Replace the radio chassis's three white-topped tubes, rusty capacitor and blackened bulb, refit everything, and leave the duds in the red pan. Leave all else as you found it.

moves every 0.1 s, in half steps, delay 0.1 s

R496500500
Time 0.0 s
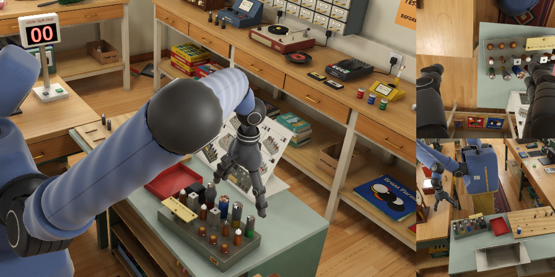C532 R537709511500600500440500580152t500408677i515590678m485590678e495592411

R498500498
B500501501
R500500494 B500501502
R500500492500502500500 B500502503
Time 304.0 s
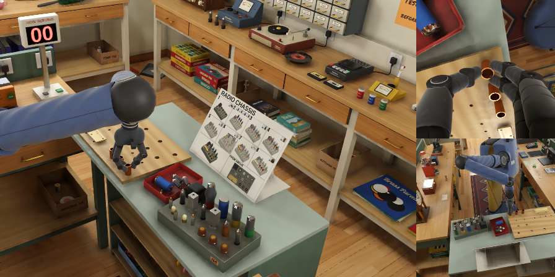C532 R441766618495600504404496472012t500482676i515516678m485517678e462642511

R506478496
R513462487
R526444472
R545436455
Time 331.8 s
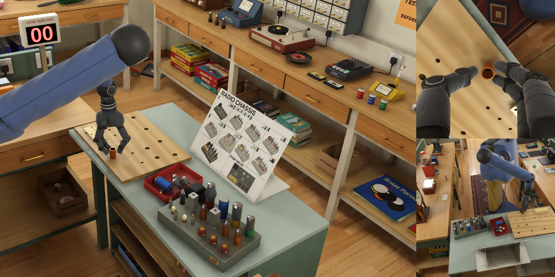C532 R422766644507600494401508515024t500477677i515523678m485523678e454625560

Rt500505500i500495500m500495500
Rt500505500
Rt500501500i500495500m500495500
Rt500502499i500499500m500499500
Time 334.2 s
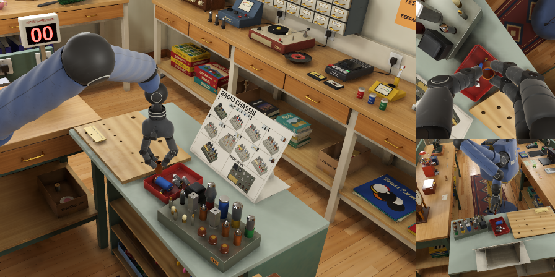C532 R477741588506600494401507515012t500483676i515518678m485518678e437610495

R573486422
R569490426
R558500441
R540508460
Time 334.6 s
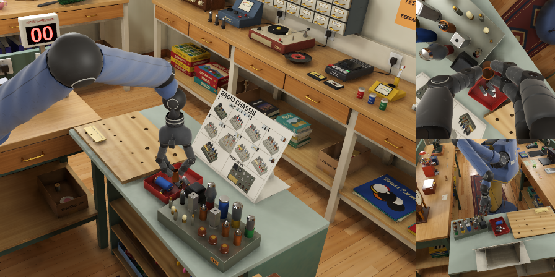C532 R492738572506600494401507515012t500483676i515518678m485518678e433608488

R521510479
hold
hold
hold
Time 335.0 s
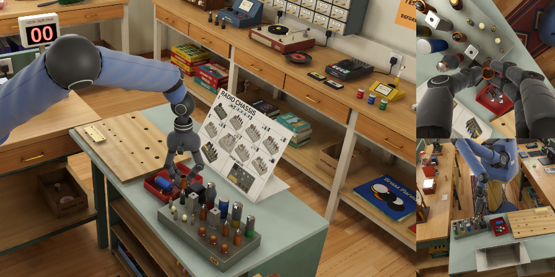C532 R496739568506600494401507515012t500483676i515518678m485518678e433609488

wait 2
R502504498
hold
R502504498
hold
R502504498
hold
R502508498502500502500
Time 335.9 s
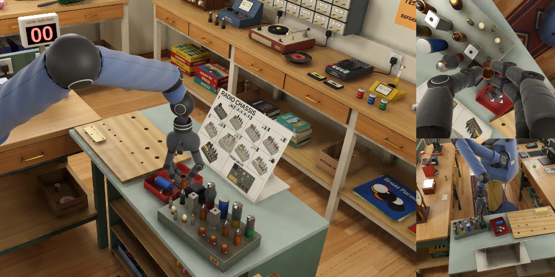C532 R496739568506600493401507515012t500483676i515518678m485518678e433609488

R506518500504504508500
R508526500503504512500
R506528500
R502530498
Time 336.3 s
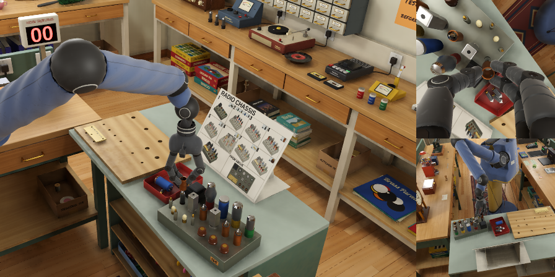C532 R496743569500600495401501517012t500483676i515518678m485518678e437612489

R500534496
R502540496
R504544496
R504542496
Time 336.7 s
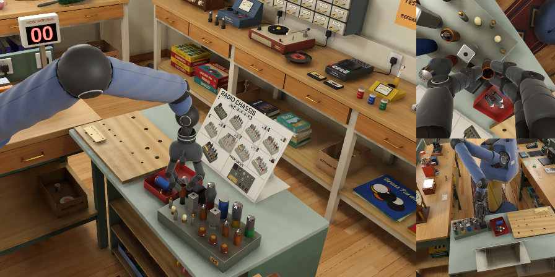C532 R496751569500600495401501517012t500483676i515518678m485518678e440616489

R502534498
R502524500
R500518498
R500516498
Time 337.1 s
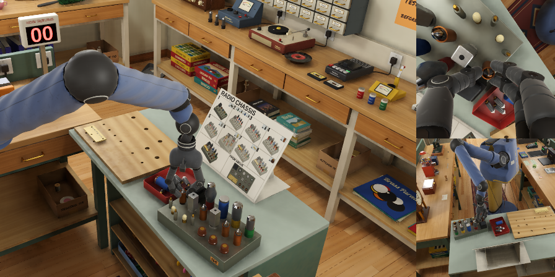C532 R496757569500600495401501517012t500483676i515518678m485518678e442618490

R502516496
R502516496
R502514496
R502514498
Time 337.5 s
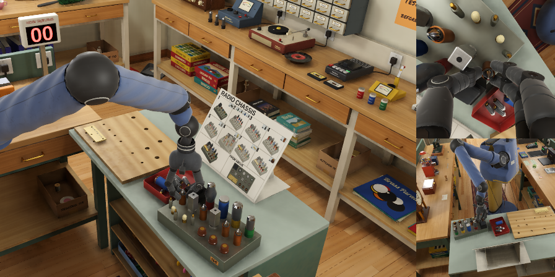C532 R496758569501600495401501517012t500483676i515518677m485518678e443619490

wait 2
R502510498t500507497i500493498m500493497
R502506498t500505499i500495499m500494498
R504504498t500503499i500496499m500496498
R504502498t500502500i500497499m500497499
R504500498i500497499
R504498498t500501500i500498500m500497500
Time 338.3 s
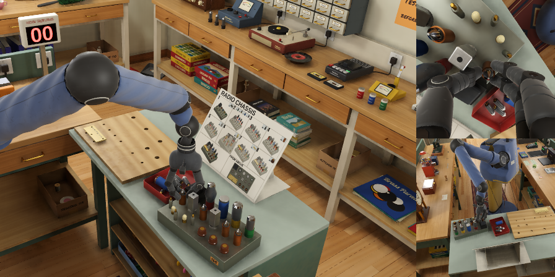C532 R496758569500600495401501517013t500483676i515519678m485519678e443619490

R502494498m500497499
R502494498m500497499
Rt500501500
hold
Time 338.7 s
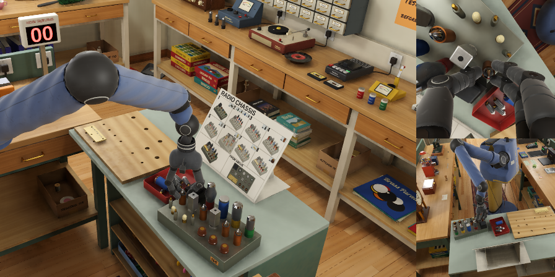C532 R496757569501600495401501517014t500482677i515520679m485519678e442618490

R502500496i500497499m500498500
Rt500501499
Ri500498499m500499499
Rt500501500i500499500m500499500
R504502498t500499500i500501500m500501499
Rt500498500i500502500m500502500
Rt500496500i500503499m500503499
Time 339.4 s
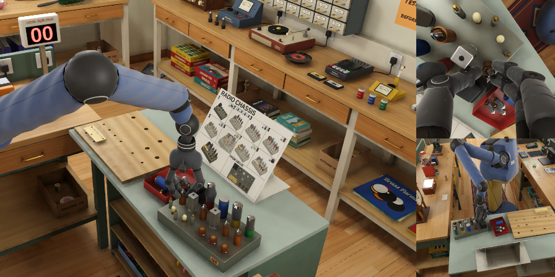C532 R497757569501600495401501517017t500481677i515522679m485521678e442618490

Rt500495500i500504500m500504500
hold
Ri500501500m500501500
R500500498m500499500
